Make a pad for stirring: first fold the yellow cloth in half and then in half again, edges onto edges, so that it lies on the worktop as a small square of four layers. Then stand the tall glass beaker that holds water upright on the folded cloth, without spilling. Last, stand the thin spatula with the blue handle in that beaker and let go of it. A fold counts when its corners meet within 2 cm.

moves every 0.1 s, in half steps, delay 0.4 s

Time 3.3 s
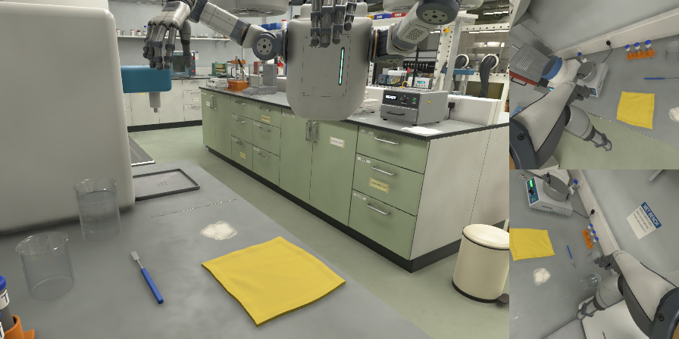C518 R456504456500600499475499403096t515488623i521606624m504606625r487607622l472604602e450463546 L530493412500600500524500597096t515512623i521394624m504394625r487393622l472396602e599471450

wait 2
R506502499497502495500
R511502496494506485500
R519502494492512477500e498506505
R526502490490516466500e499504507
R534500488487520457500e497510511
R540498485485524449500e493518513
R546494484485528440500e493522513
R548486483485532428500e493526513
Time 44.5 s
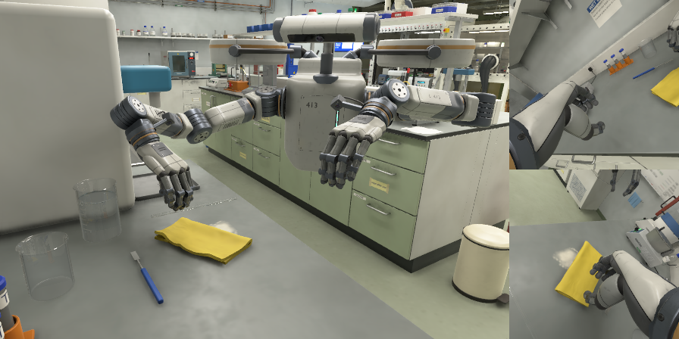C518 R456578430503600498585496448036t515522624i521573625m504572625r487573622l473575610e457550497 L538554399473591470561540568036t515479624i521428625m504427625r488427622l472425610e630530454

R500536500
R500522500500500500500
hold
hold
hold
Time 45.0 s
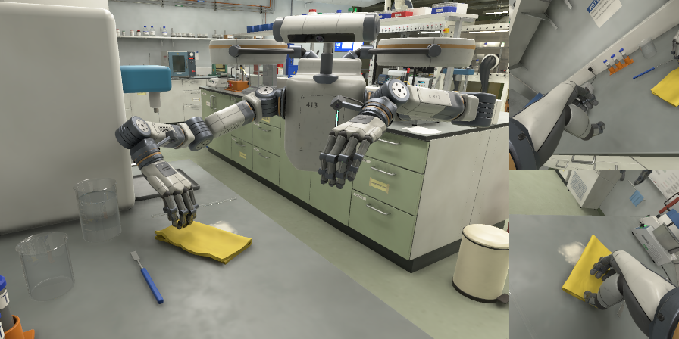C518 R457590430503600498585497448036t515522624i521573625m504572625r487573622l473575610e457556500 L538554399473591470561540568036t515479624i521428625m504427625r488427622l472425610e630530454

hold
R500504500
R499508498
R499510498
R500510500
R500512500
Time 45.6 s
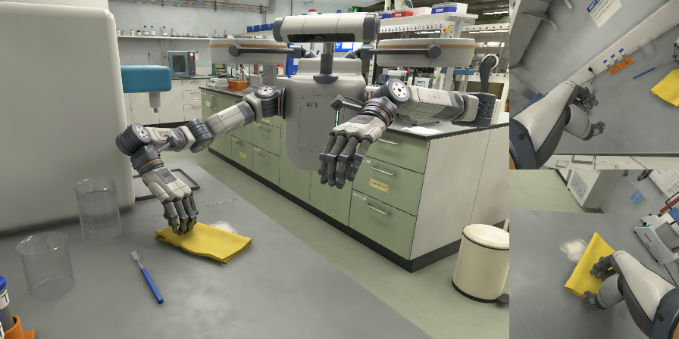C518 R457594430503600498585497448036t515522624i521573625m504572625r487573622l473575610e458557500 L538554399473591470561540568036t515479624i521428625m504427625r488427622l472425610e630530454

R500500500t500499501
Rm499501501
hold
hold
hold
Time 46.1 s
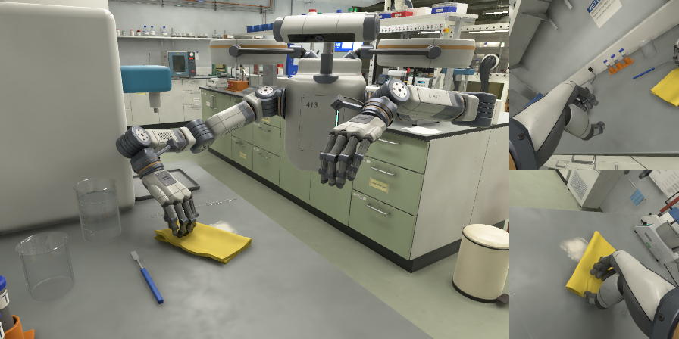C518 R457595430503600498585496448035t515522624i521572625m504572625r487573622l473575610e458558500 L538554399473591470561541568036t515479624i521428625m504427625r488427622l472425610e630530454

Rt500498500i499500501
Rt500502500i499499501m500498500r500498500
R500504500t500505500i500495500m500495500r500495500l500497500
R500506500i500493500
Rt500505500i500493500m500494500r500495500l500497500
Rt500505500i500494500m500495500r500495500l500496500
R500508500t500505500i500493500m500495500r500495500
Rt500505500i500493500m500495500r500495500l500495499
Rt500505500i500493500m500495500r500495500l500495499
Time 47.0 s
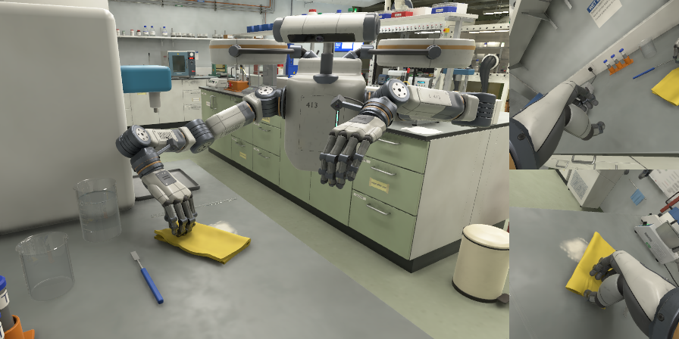C518 R457595430503600498585497448028t515525625i521569626m504568625r487569622l473573610e458558500 L538554399473591470561540568036t515479624i521428625m504427625r488427622l472425610e630530454

Rt500505500i500492499m500495500r500495500l500495500
Rt500506500i500492499m500495500r500495500l500495500
Rt500506500i500492499m500495500r500495500l500496500
Ri500493499m500494500r500495500l500495500
Rt500502499i500492498m500494500r500495500l500495500
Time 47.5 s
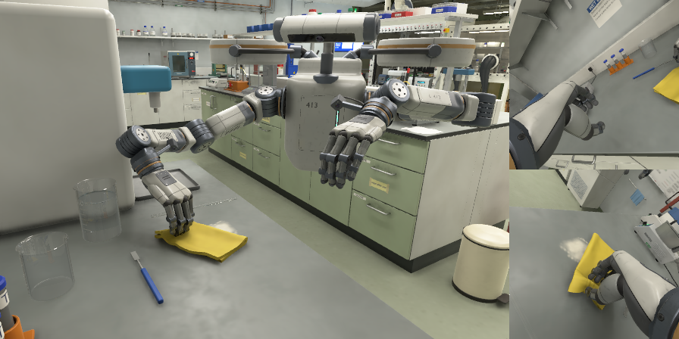C518 R457595430503600498585496448015t515531625i521560626m504561625r487562622l472568609e458558500 L538554399473591470561541568036t515479624i521428625m504427625r488427622l472425610e630530454

Ri500497499m501493500r500495500l500495500
Rm501493499r500494500l500495500
R499508503t500508498i500496498m500497498r500494500l500491500
Rt502522494i499489496m500495497
Rt503533487i498482493m501492495
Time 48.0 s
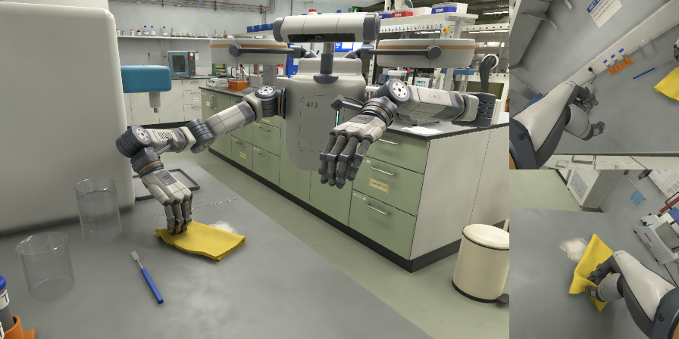C518 R457595430503600498585496448007t515533626i521554627m503555626r487555622l472561609e458558500 L538554399473591470561541568036t515479624i521428625m504427625r488427622l472425610e630530454

Rt505539482i498479491m501490494
Rm501489494
hold
Ri498479490
Rt506538482
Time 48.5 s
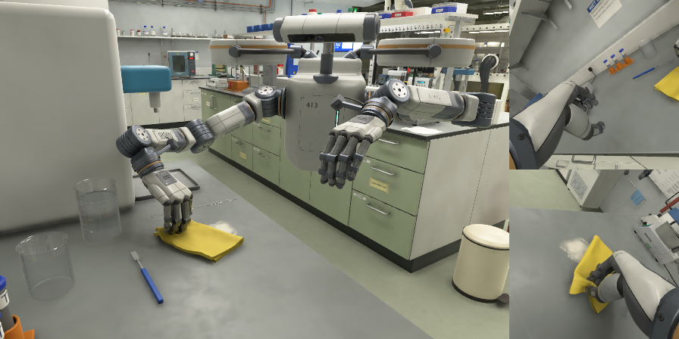C518 R457595430503600498585496448004t515534625i522552626m504552626r487547622l472550609e458558500 L538554399473591470561540568036t515479624i521428625m504427625r488427622l472425610e630530454

hold
R502494499
R507478496503500501500
R515464489502500503500m501488494
R520456487503500505500
R525456484504502507500
R529460479504502507500
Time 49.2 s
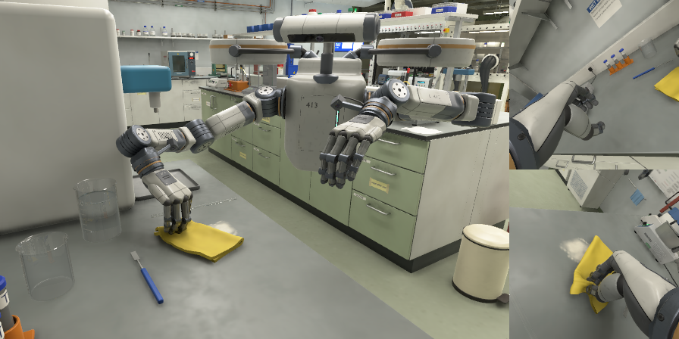C518 R457595430503600498585496448003t514535625i521552626m504553626r487547622l472549609e458558500 L538554399473591470561540568036t515479624i521428625m504427625r488427622l472425610e630530454

R536472475505502509500
R540484473507502508500
R542498472506502510500
R542512472506502510500
R538524474505502509500
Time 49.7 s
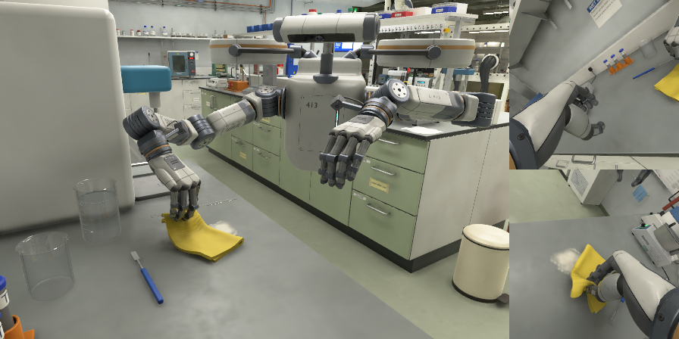C518 R463584426498600501585502447003t515535625i522552626m505553626r487547622l472549609e460553495 L538554399473591470561540568036t515479624i521428625m504427625r488427622l472425610e630530454

R535532476504502507500
R529534482504502507500
R522530486503502505500
R512520493
R505508497
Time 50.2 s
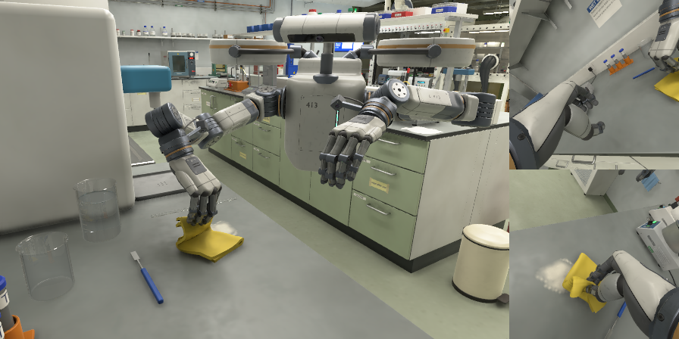C518 R473584419489599507583513446003t515534625i522551626m505553626r487547622l472549609e466551488 L538554399473591470561540568036t515479624i521428625m504427625r488427622l472425610e630530454

R502500499500500500500
hold
hold
R503500496
R506498494
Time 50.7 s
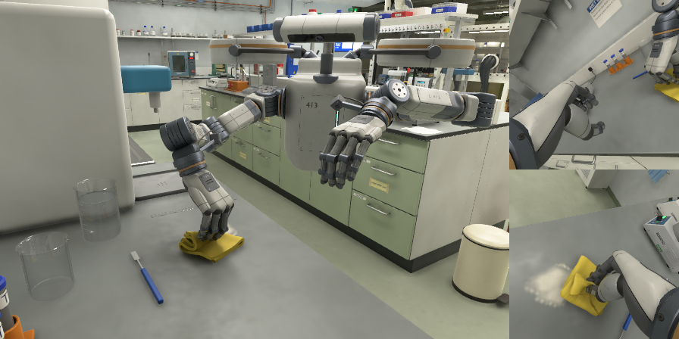C518 R478591416486599510582517445003t515534625i522551626m505553626r487547622l472549609e470553485 L538554399473591470561540568036t515479624i521428625m504427625r488427622l472425610e630530454

hold
R502500499
hold
hold
Rt504533485i498483492m500491495r500502500l500502500
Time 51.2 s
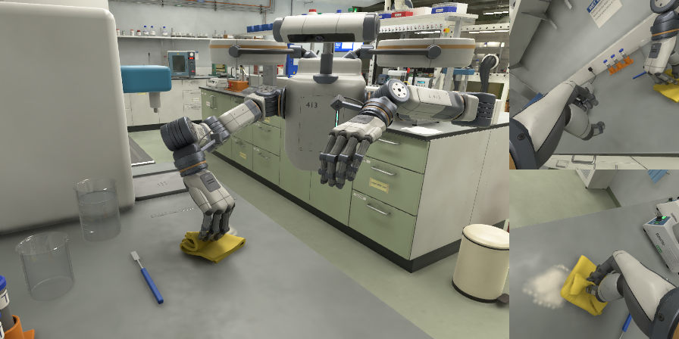C518 R479590415486599510582517445003t515534625i522551626m505553626r487547622l472549609e471553485 L538554399473591470561540568036t515479624i521428625m504427625r488427622l472425610e630530454

Rt502517493i499498499m499501498r500507500l499507501
Rt501497498i500512500m499513499r499517500l499517501
Rt501489499i501517499r499519500l500519500
Rt501486500i500516498m500515499r501515500l501513499
Rm500508500r501509500l501507499
Rt500496500i500503500m500504500l501504500
Rt500500501
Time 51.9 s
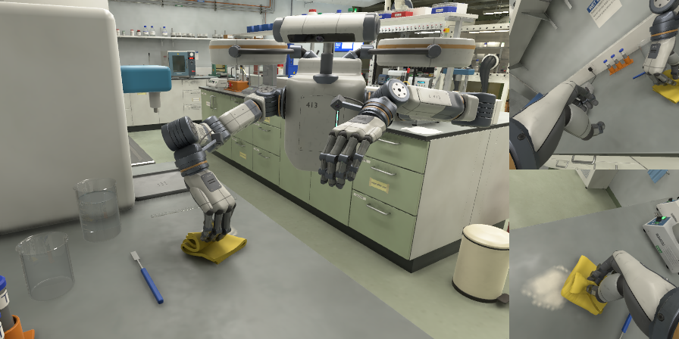C518 R479590415486599510582517445006t514536624i521556627m504557625r487554622l471556610e471553484 L538554399473591470561540568036t515479624i521428625m504427625r488427622l472425610e630530454

hold
Ri500499500
Rt500501500
hold
hold
R502486499t500495499i500505500m500505500r500505500l500505500
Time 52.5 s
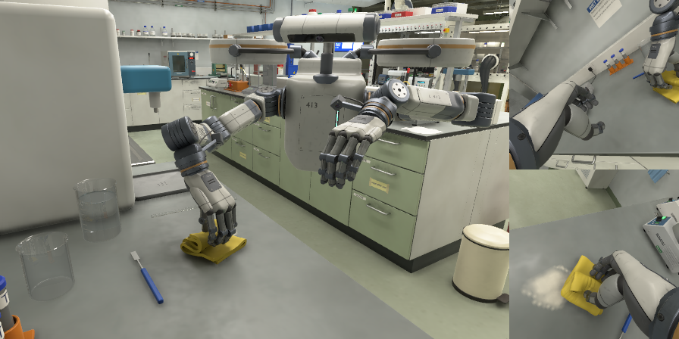C518 R479590415486599510582517445032t515523624i521570625m504570625r488570622l473572609e471553484 L538554399473591470561540568036t515479624i521428625m504427625r488427622l472425610e630530454

R505470497
R509458495t500496500i500504500
R508452493
R508450493
R509452495
R507462496
R505472497
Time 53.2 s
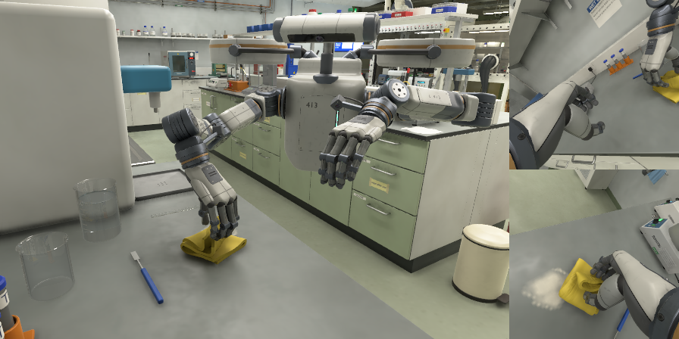C518 R480585414486599510582517445040t515520624i521574625m504574625r487575622l473577610e472550483 L538554399473591470561540568036t515479624i521428625m504427625r488427622l472425610e630530454

R503486498
hold
hold
hold
Rt500493501i500509500m500503501
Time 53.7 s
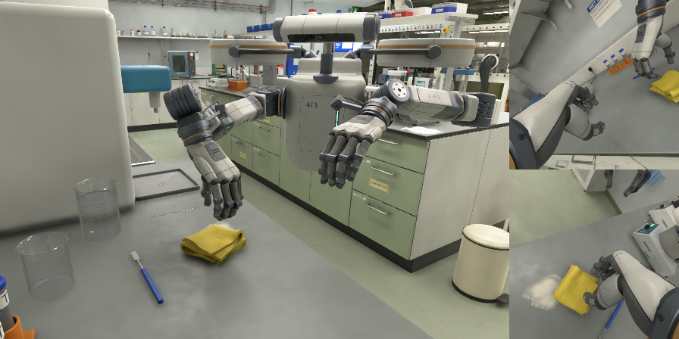C518 R482573413486599510582517445040t515519624i521574625m504575625r487575622l473577609e474543480 L538554399473591470561540568036t515479624i521428625m504427625r488427622l472425610e630530454

Rt499475500i500528497m500517500r500510500l499504499
Rt499460494i500540491m500536494r500524498l499516497
Rt500457486i500544483m500543488r500544489l498532489
Rt501468483m500537484r500541486l496539479
Rt500481486i500516489r500528487l499528482
Rt501493493m500511493r500512493l501514488
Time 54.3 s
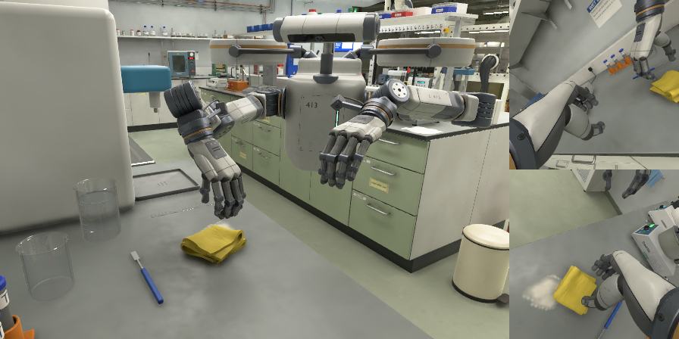C518 R483573413486599510582517445068t514505626i521592624m504584626r487580622l472579609e474543480 L538554399473591470561540568036t515479624i521428625m504427625r488427622l472425610e630530454

Rt500497496i500502498r500508495l501507492
R499500498t501503503i500495505m500495505r500496504l502495505
R495508496496498500500t500512509i500488510m500488510r500489509l501495505
R490516494490496499500t500511509m500488509r500487510l501495505
R486524492487496498500t500511507i500488509m500489508r500495504l500495505
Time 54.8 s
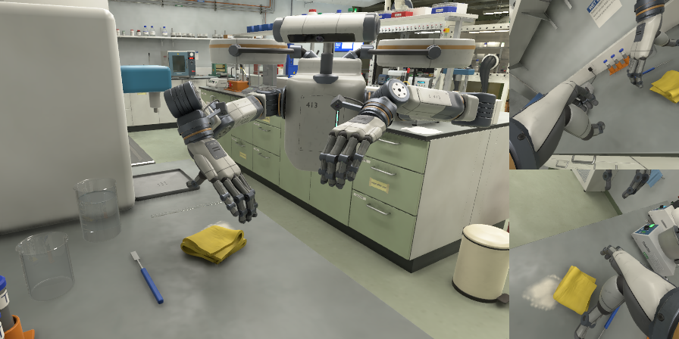C518 R482573413486599510582517445096t515465608i521629607m504628609r487626608l470621588e474543480 L538554399473591470561540568036t515479624i521428625m504427625r488427622l472425610e630530454

R484528488483494498500t500506504i500495504m500495504r500495503l500496504
R483532489482494496500i500495503m500496502
R481532490482494496500t500502502i500498501m500499500
R483532489483494498500t500499499i500494502m500496501
R484530488483494498500t500494497i500499501m500500501
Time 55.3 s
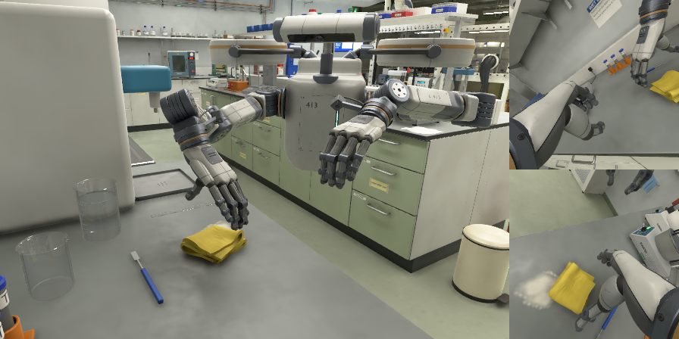C518 R480577411487599502583512446096t515477617i521616618m504616620r487617616l472614596e473545482 L538554399473591470561540568036t515479624i521428625m504427625r488427622l472425610e630530454

R488522491487496498500t500501500m500501500
R490516494493498499500t500510503i500497501m500499500
R496508497496498500500t500504502i500501500m500500499
R500502500t500503501i500498501m500498501
Rt500497499i500503499m500501500
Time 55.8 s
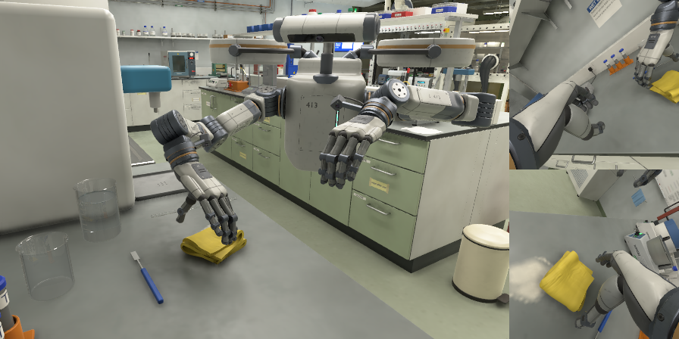C518 R476584408489598486586502450096t515478618i521611621m504612622r487614617l472610599e469553486 L538554399473591470561540568036t515479624i521428625m504427625r488427622l472425610e630530454

hold
R500502500
R500512500
R500522500
R502528499
R502530499
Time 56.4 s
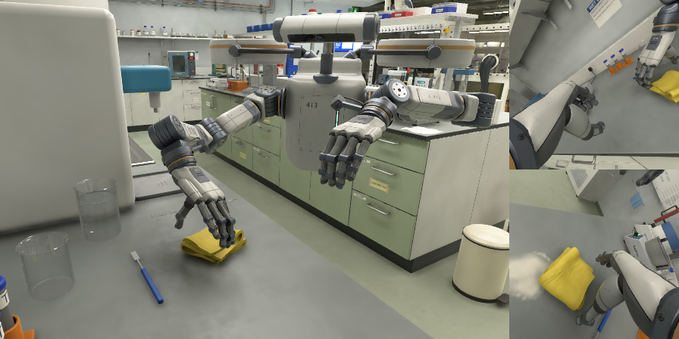C518 R475586407490598482587500451096t515482619i521612621m504613621r487614617l472610599e469554487 L538554399473591470561540568036t515479624i521428625m504427625r488427622l472425610e630530454

R500526500
R500520500
R500512500
hold
hold
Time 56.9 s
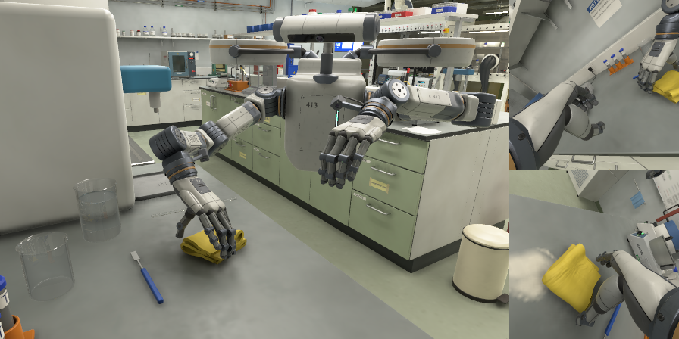C518 R475593406490598482587500451096t515481619i521613621m504613621r487614617l472610599e469557487 L538554399473591470561540568036t515479624i521428625m504427625r488427622l472425610e630530454

hold
Rt500510505i500488505m500489504r500489504l500492505
R498498501r500488504
R496496500t500511504i500489504m500489503l500493504
R496496500t500503501i500499501m500497501r500495501
R497498502t500501500i500499500m500498500l499501500
R497498502t500498500
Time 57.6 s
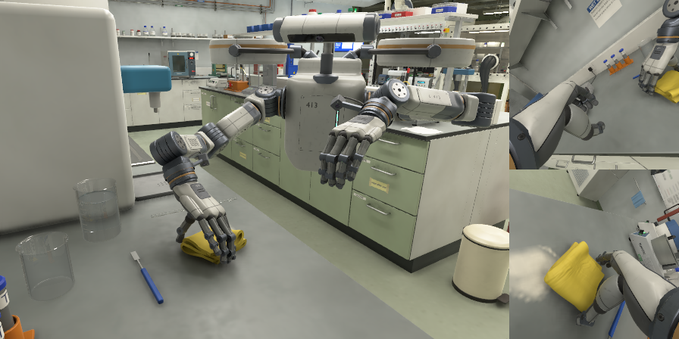C518 R475595406490598482587500451096t515482620i521611622m504611622r487612618l472608600e470558488 L538554399473591470561540568036t515479624i521428625m504427625r488427622l472425610e630530454

R496498500
R496498500t500503501r500499500l500499500
Rt500514503i500494502m500497501r500494500l500496502
Rt500522503i500490502m500494501
Rt500517502i500492502m500495501
